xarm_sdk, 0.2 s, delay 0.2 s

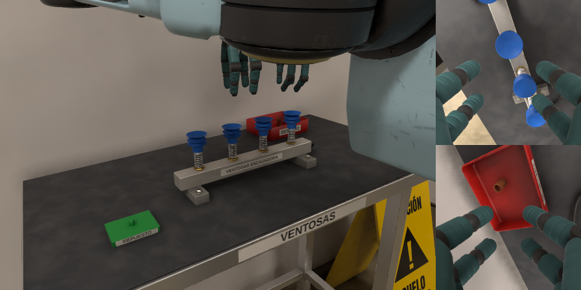R 614 -217 154, 32 1 -95, -89 34 -29, 26, tips 19 -21 131, 19 21 131, -19 20 131, -19 -20 131. L 451 42 209, 0 0 -100, 94 -34 0, 50, tips 19 33 131, 19 -33 131, -19 -33 131, -19 32 131. Base. Camera -96 381 333, 83 -43 -36, -48 -88 -5
right.set_servo_cartesian([614.4, -217.2, 154.5, -162.7, 7.0, -108.8])
right.set_gripper_position(199)
right.move_thumb(18.6, -21.2, 131.1)
right.move_index(18.6, 21.1, 130.7)
right.move_middle(-18.6, 20.5, 131.2)
right.move_ring(-18.6, -20.4, 131.1)
left.set_servo_cartesian([450.6, 41.7, 209.1, 180.0, -0.3, 70.1])
left.set_gripper_position(380)
left.move_thumb(18.7, 33.0, 130.8)
left.move_index(18.6, -33.1, 131.0)
left.move_middle(-18.6, -32.8, 130.8)
left.move_ring(-18.6, 32.5, 130.5)
base.move(0.0, 0.0, 0.0)

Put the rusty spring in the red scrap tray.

right.set_servo_cartesian([596.4, -217.6, 169.5, -163.2, 6.7, -108.8])
right.move_index(18.6, 20.7, 130.8)
right.move_middle(-18.6, 20.8, 131.3)
right.move_ring(-18.6, -20.4, 131.3)
left.set_servo_cartesian([451.3, 41.7, 208.5, 179.9, -0.3, 70.1])
left.move_thumb(18.7, 32.9, 130.6)
left.move_index(18.6, -32.7, 131.0)
left.move_middle(-18.6, -33.2, 130.8)
left.move_ring(-18.6, 32.3, 130.6)
base.move(-0.1, 0.1, 0.0)
